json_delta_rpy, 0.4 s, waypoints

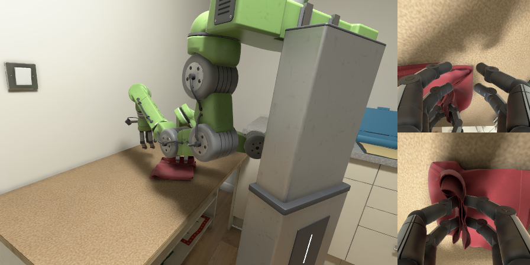R 424 87 58, 32 -18 -93, -82 43 -37, 1, tips 18 -11 144, 18 6 143, -18 7 143, -18 -10 144. L 524 212 115, 18 -26 -95, 85 -45 28, 35, tips 18 25 146, 18 -25 147, -18 -25 146, -18 25 147. Base. Camera -399 508 466, 82 -50 -28, -49 -87 10

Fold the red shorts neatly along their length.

{"right": {"position": {"x": -1.6, "y": 1.2, "z": -4.8}, "rotation": {"roll": 0.1, "pitch": 0.0, "yaw": 0.0}, "grip": 0.00, "thumb": {"thumb_x": 0.3, "thumb_y": 18.8, "thumb_z": -9.8}, "index": {"index_x": 0.0, "index_y": -25.3, "index_z": -15.1}, "middle": {"middle_x": 0.0, "middle_y": -25.9, "middle_z": -15.0}, "ring": {"ring_x": 0.0, "ring_y": 28.1, "ring_z": -16.4}}, "left": {"position": {"x": 0.0, "y": -0.2, "z": 0.1}, "thumb": {"thumb_x": 0.0, "thumb_y": 0.1, "thumb_z": 0.0}, "index": {"index_x": 0.0, "index_y": -0.1, "index_z": -0.1}, "middle": {"middle_x": 0.0, "middle_y": -0.1, "middle_z": -0.1}, "ring": {"ring_x": 0.0, "ring_y": 0.1, "ring_z": -0.1}}}
